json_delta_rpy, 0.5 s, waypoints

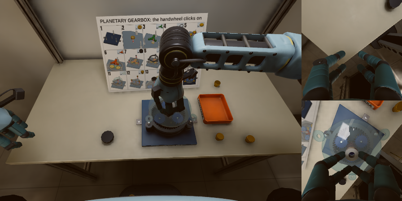R 378 -56 127, -1 0 -100, -86 -50 1, 26, tips 19 -21 131, 19 22 131, -19 6 126, -19 -6 126. L 289 371 134, 0 0 -100, -65 -76 0, 28, tips 19 22 131, 19 -23 131, -19 -22 131, -19 21 131. Base. Head -1 56. Camera 124 0 537, 56 -1 -83, -2 -100 0

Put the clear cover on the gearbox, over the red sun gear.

{"right": {"position": {"x": 0.6, "y": -0.2, "z": -13.7}, "rotation": {"roll": -0.1, "pitch": -0.5, "yaw": 0.4}, "grip": 0.10, "thumb": {"thumb_x": 0.0, "thumb_y": 14.3, "thumb_z": -4.8}, "index": {"index_x": 0.0, "index_y": -21.9, "index_z": -8.0}, "middle": {"middle_x": 0.0, "middle_y": -4.1, "middle_z": -1.9}, "ring": {"ring_x": 0.0, "ring_y": 4.1, "ring_z": -2.5}}, "left": {"position": {"x": 0.1, "y": 0.1, "z": -0.1}, "rotation": {"roll": -0.1, "pitch": 0.0, "yaw": -0.8}, "thumb": {"thumb_x": 0.0, "thumb_y": 0.8, "thumb_z": 0.0}, "index": {"index_x": 0.0, "index_y": -0.1, "index_z": -0.1}, "middle": {"middle_x": 0.0, "middle_y": -0.3, "middle_z": 0.1}, "ring": {"ring_x": 0.0, "ring_y": 0.1, "ring_z": -0.1}}, "base": {"forward": 0.1, "left": 0.1, "turn_left": 0.0}}
